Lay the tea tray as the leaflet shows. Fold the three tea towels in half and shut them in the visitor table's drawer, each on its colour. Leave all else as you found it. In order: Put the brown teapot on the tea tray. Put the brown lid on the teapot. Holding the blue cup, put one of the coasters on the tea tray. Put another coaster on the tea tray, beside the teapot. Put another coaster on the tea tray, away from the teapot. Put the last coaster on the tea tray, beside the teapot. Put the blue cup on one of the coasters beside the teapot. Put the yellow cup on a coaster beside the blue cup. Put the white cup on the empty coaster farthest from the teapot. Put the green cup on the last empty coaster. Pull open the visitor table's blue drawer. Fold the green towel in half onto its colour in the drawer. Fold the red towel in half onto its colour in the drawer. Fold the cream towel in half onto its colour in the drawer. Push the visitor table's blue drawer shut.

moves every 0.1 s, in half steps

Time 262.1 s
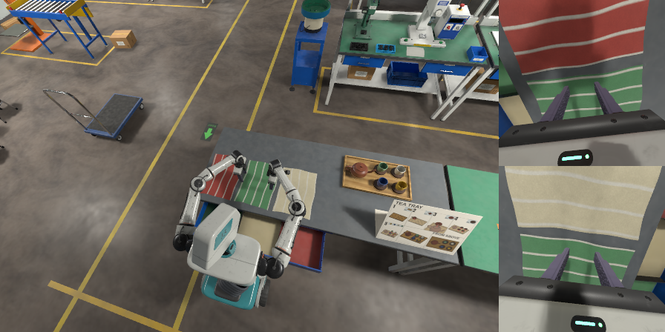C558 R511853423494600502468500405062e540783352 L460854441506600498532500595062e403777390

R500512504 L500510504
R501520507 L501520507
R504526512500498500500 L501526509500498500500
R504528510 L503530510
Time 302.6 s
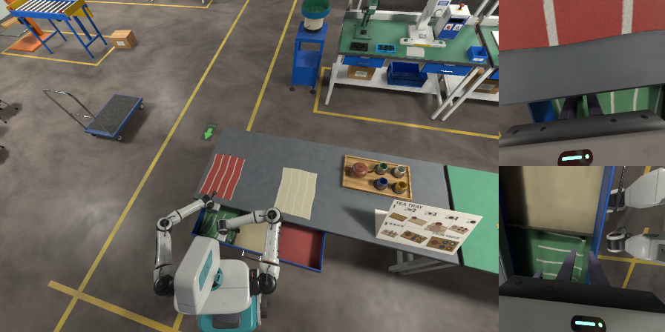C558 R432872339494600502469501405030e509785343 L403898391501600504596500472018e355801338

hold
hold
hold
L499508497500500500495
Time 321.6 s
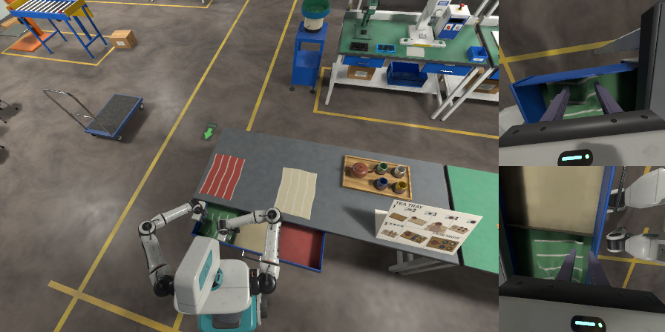C558 R432872339494600502469500405030e509785343 L387890377501600499528501596062e336791331

L497528501
L500526500502500501506
L500524500
L502516501
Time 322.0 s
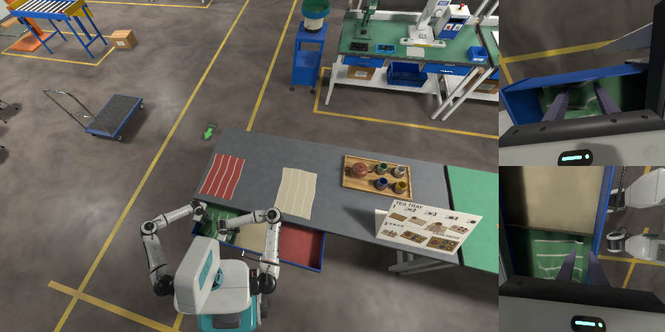C558 R432872339494600502469500405030e509785343 L386895377501600499528500596058e338794331

L501510503
hold
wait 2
L500500500
L500504500
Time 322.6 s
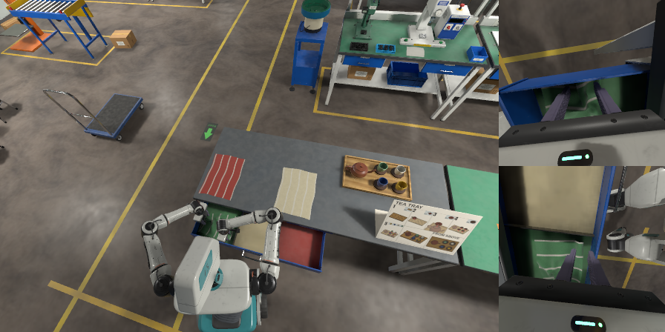C558 R432872339494600502469500405030e509785343 L387896377501600499529500596058e338795332

hold
L498504499
L500504500
L500506500
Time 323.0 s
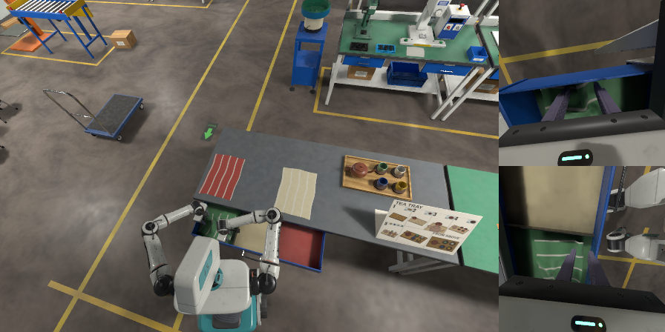C558 R432872339494600502469500405030e509785343 L387897377501600499529500596058e338795332

L500506500
L500504500
L500504500
L500504500
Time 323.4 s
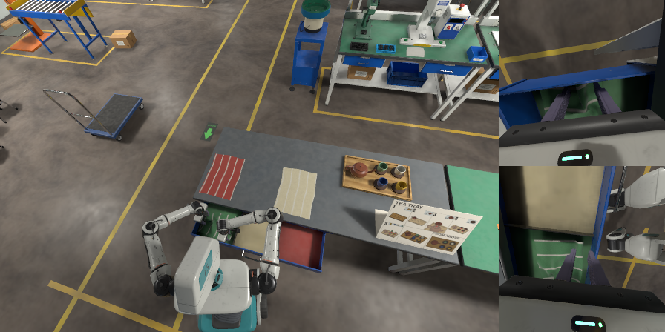C558 R432872339494600502469500405030e509785343 L386898377501600499528500596058e338796332

L501506498500500500503
L500506496
L498506495498500499508
L498506495498500499500
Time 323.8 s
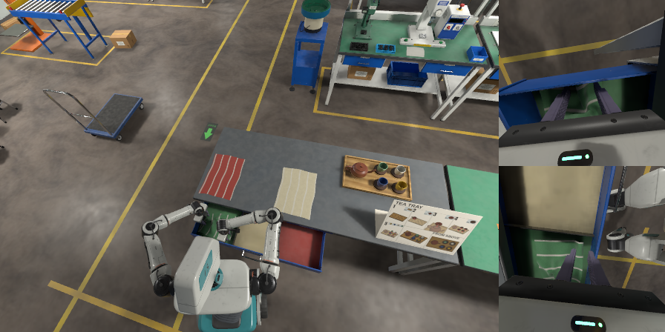C558 R432872339494600502469500405030e509785343 L386898377501600499529500596063e338796332

L499506493498500499511
L499506493
L499504493500500500505
L497504492
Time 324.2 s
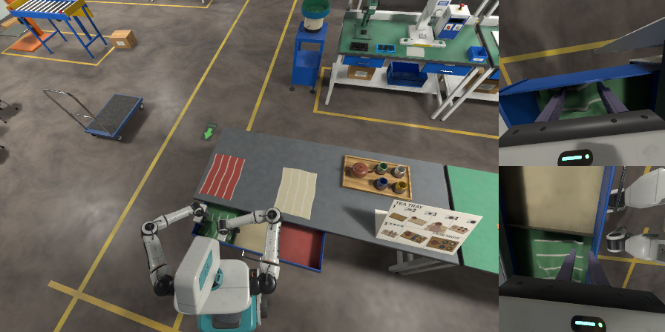C558 R432872339494600502469500405030e509785343 L386898376501600500529500596074e337796331

L499506493498500499504
L499504493
L497504492497500501505
L496506494
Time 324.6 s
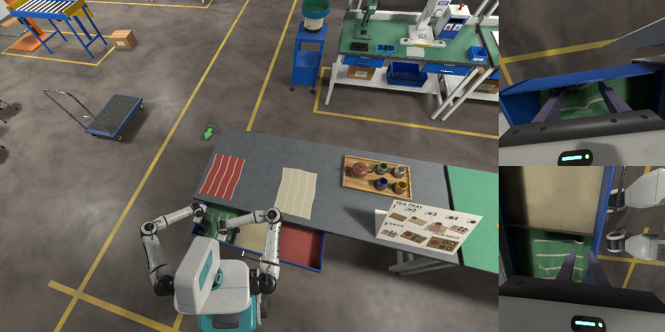C558 R432872339494600502469500405030e509785343 L386898375501600499529500596082e337796331

L498506495500500500504
L497504492
L497504492498498499504
hold
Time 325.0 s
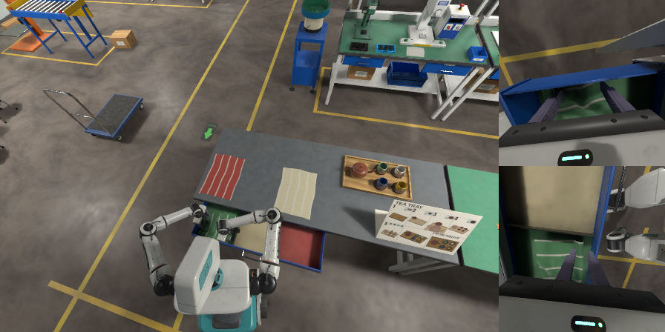C558 R432872339494600502469500405030e509785343 L386898374502600500528500596090e336796330

L498506495499500502504
L499504493
L498504495
hold
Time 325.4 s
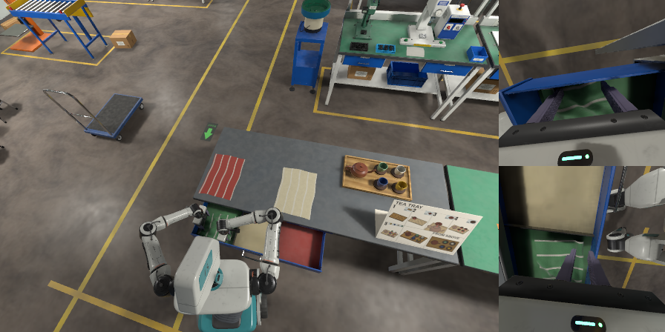C558 R432872339494600502469500405030e509785343 L386898373501600500529500596093e336795330

L497506497498500499500
hold
hold
R500498500500500500504 L499500497
R499496502500500500509 L499496497
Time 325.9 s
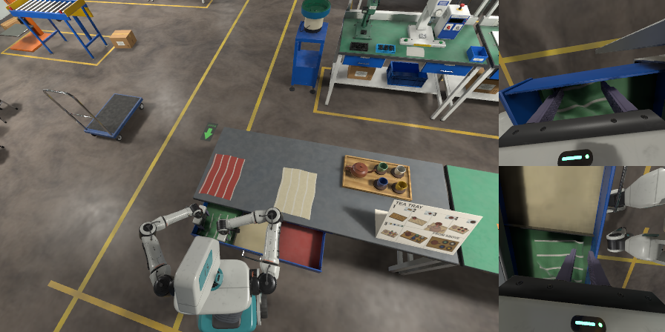C558 R432872339494600502469500405030e509785343 L385898373501600499529500596094e335795330

R499494502 L499486497
R500492500500500500516 L500476500
R504490501 L500472500500498500500
R506488507498500499506 L500470500
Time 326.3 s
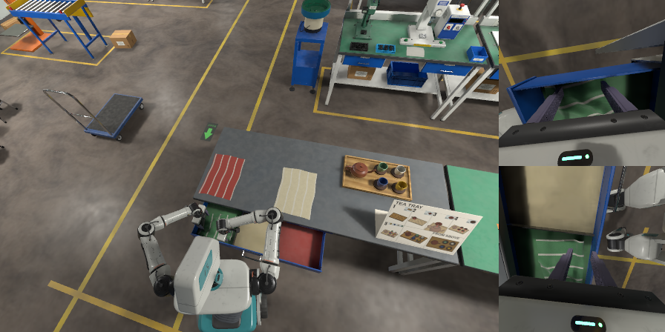C558 R432870340494600503469501405046e510784343 L385894373501600499528500596094e334793329

R509484510 L502466501
R513482512500500500506 L503462499
R516480513 L503456499
R517478516500500500506 L504450500
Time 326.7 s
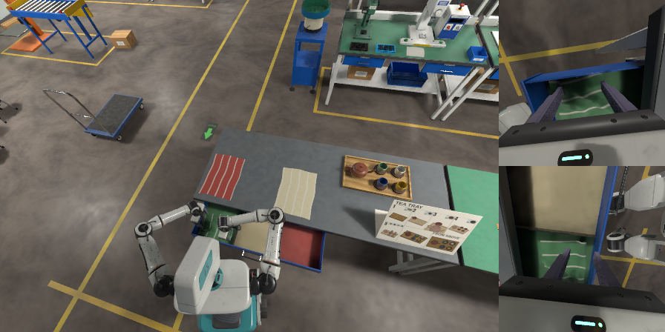C558 R435866342494600502469500405058e513782342 L386885373501600499528500596094e333789328

R518478520500498500500 L505448498
R519478523501496498506 L506448496
R523476529501494498500 L508446497500498500500
R529474535500490500506 L510444497498494499500e501468496
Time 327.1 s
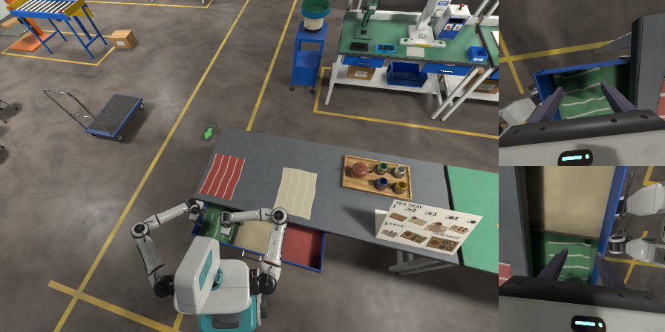C558 R439861347495600502472501404070e517780341 L387873372501600500527500596094e332783327

R534470539500486500500 L519444495498490499500
R538468541500484500506 L529444492499488497500
R540470540498484499500 L533446492499484497500
R539470542501484498506 L537446493499482497500
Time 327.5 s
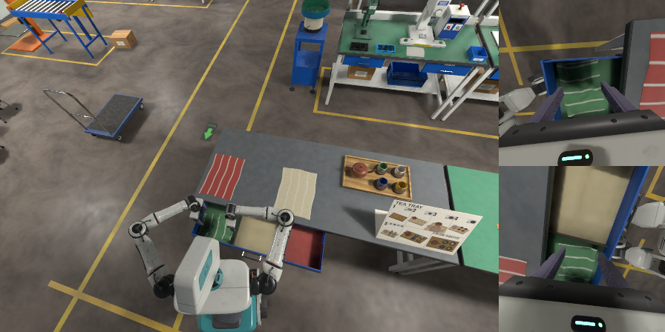C558 R448854356494600501484500401082e525778338 L393861371503600499518500598094e333777327

R538468541501482498500 L539446494499482497500
R538466539500482500506e518482488 L536446495499482497500
R536468538500484500500e517488490 L535452493499482497500
R531474536500486500500e511494494 L532458489499484497500
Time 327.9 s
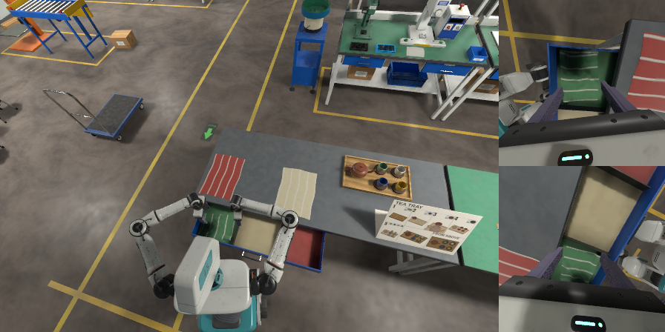C558 R456846365494600500497500400094e529776335 L401849369505600499504501600094e337772328

R521484528500490500500e506496496 L523468492499490497500
R514488519501494498500e501496498 L514480497501494498500
R507494509 L507492499
hold
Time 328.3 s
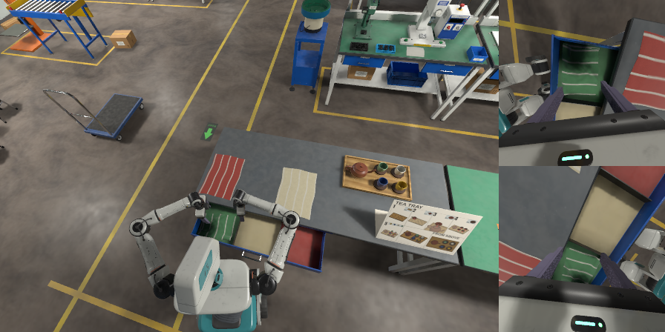C558 R460844369495600500502500400094e530775335 L405844368506600500498501600094e339769328

L500500500
L500500500
hold
B500500504
B499500512
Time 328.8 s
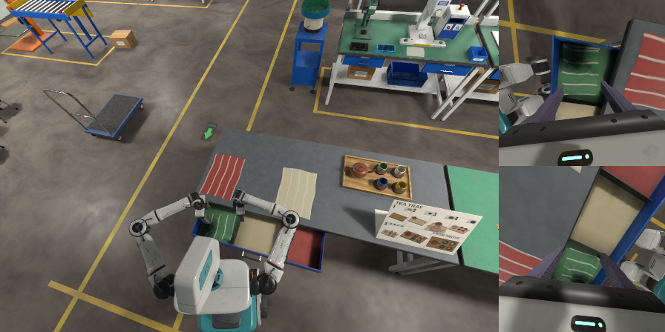C558 R459844370495600500503500400094e530775335 L404844368506600500497501600094e338769327

B499500520
R498498499 L498500499500498500500 B499500528
R497500501 B498500536
B498500544
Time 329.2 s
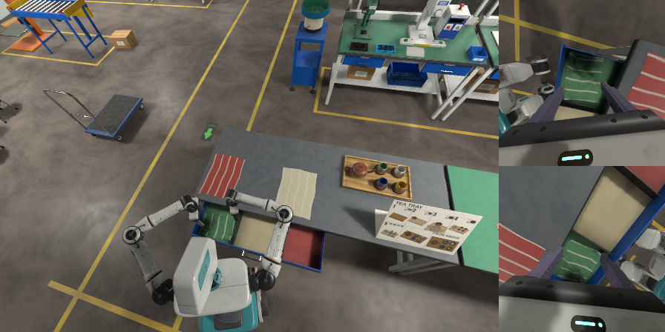C558 R447844371495600499513500401094e522775342 L393844363506600500487501599094e332769318

L498500499 B497500551
R498500499500498500500 B497500557
B497500562
B497500567
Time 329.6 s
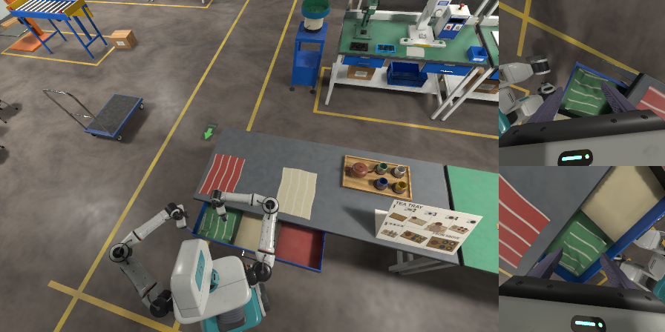C558 R425844369495600498531500405094e505775355 L373844352506600501469501595094e323769298

B496499572
B496499575
L499498497 B496500578
B496500580
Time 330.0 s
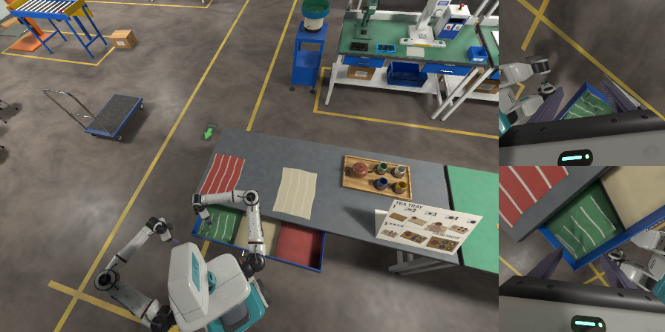C558 R399844362496600497553500415094e480775366 L352844333506600503447501585094e316769269

B496500580
B496500580
B496500579
B496499578
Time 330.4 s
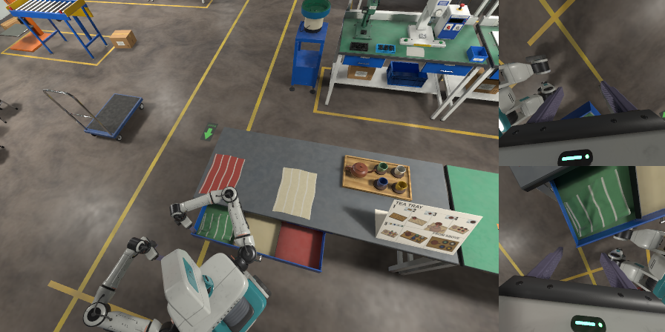C558 R373844347497600496572500431094e451775371 L335844307505600504428501570094e316769236

B496499575
B497500571
B497500567
L499502502 B497500562
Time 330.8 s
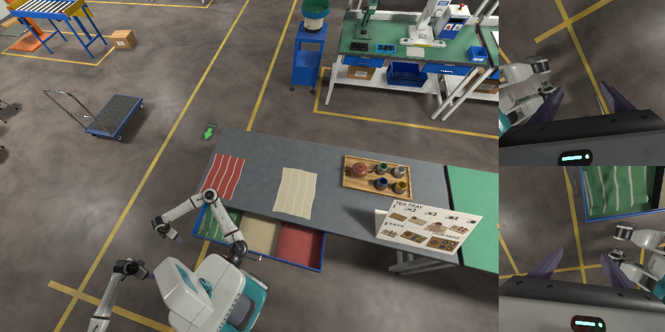C558 R355844330498600495585500448094e424775370 L326844283504600505415501552094e323769208

B497500556
B497500550
B498500543
B498500536
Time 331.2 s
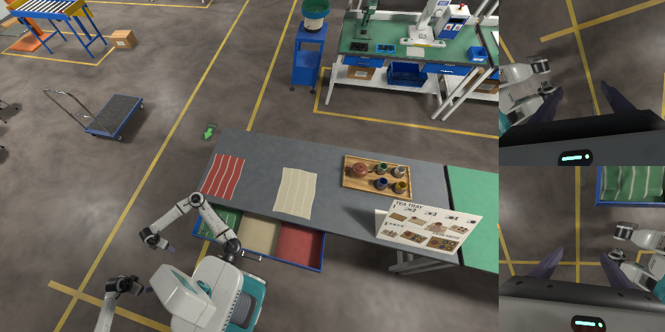C558 R344844315498600495592500461094e406775366 L323844265503600506408501539094e331769190

R501500503 B499500528
L501498503 B499500520
B499500511
B501500504
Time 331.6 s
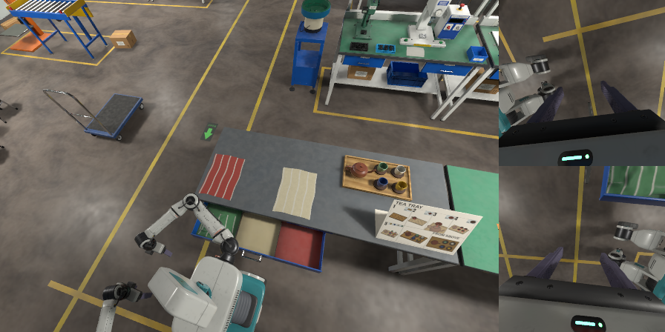C558 R341844310498600495594500466094e399775363 L323844259503600506406501534094e336769183

R502500501500502500500 B509500500
B522500500
L497504501 B535500500
B546500500
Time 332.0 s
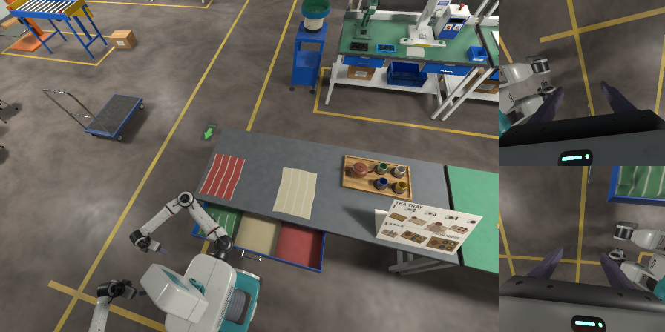C558 R331844314498600495594500465094e391775366 L312844263502600506406500534094e327769186

R497502501 B554500500
B559500500
B561500499
B559500499
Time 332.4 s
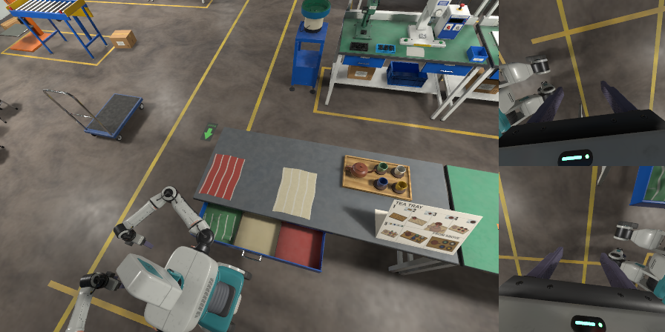C558 R306844324498600495594500465094e367775375 L287844272503600506406501534094e303769195

B554500500
B546500500
B536500500
B524500500
